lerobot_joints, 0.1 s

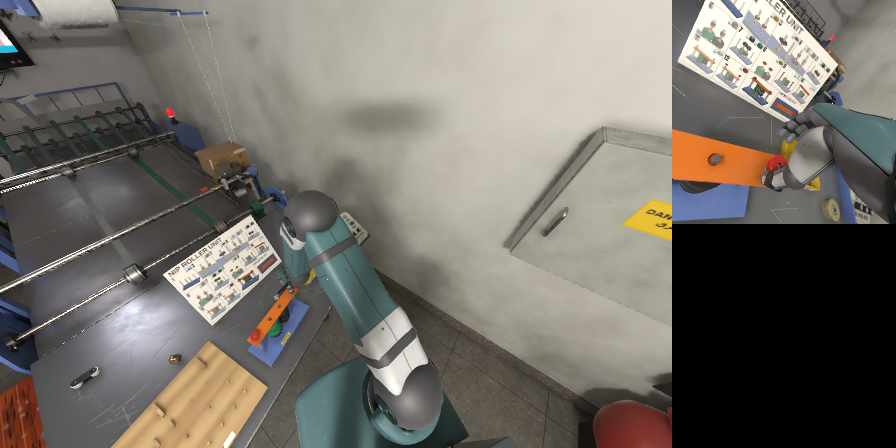R joints -18 48 117 -22 0, 546 176 175, 0 0 -100, 95 31 0, 58, tips 15 10 124, 24 83 125, 6 83 125. Torso joints 936. Base. Camera 18 146 993, 68 -24 -69, -33 -94 0
{"j1.pos": -18.3, "j2.pos": 48.4, "j3.pos": 117.1, "j4.pos": -22.5, "j5.pos": 0.0, "grip.pos": 60, "thumb_x.pos": 15.2, "thumb_y.pos": 10.1, "thumb_z.pos": 124.1, "index_x.pos": 23.9, "index_y.pos": 82.7, "index_z.pos": 125.3, "middle_x.pos": 6.0, "middle_y.pos": 83.4, "middle_z.pos": 125.3, "t1.pos": 936.4, "forward.pos": 0.0, "left.pos": 0.0, "turn_left.pos": 0.0}

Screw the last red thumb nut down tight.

{"j1.pos": -19.1, "j2.pos": 49.7, "j3.pos": 112.9, "j4.pos": -19.5, "j5.pos": -0.1, "grip.pos": 49, "thumb_x.pos": 15.3, "thumb_y.pos": 10.7, "thumb_z.pos": 124.1, "index_x.pos": 23.9, "index_y.pos": 83.0, "index_z.pos": 125.3, "middle_x.pos": 5.9, "middle_y.pos": 83.0, "middle_z.pos": 125.2, "t1.pos": 936.4, "forward.pos": -0.1, "left.pos": 0.0, "turn_left.pos": 0.0}
